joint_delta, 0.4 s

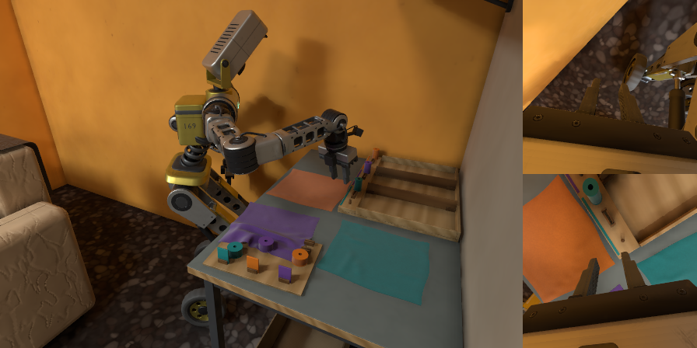R joints 86 76 -77 105 95 -82 -11, 448 -348 859, 24 19 -95, 63 -77 0, 36. L joints -63 15 0 127 0 -69 20, 30 288 510, -8 14 -99, 11 -98 -15, 30. Torso joints 257. Base. Camera 173 -1263 1321, 2 90 -44, 100 -3 -1

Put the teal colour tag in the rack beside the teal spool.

R484662514604505502596500 B500500500
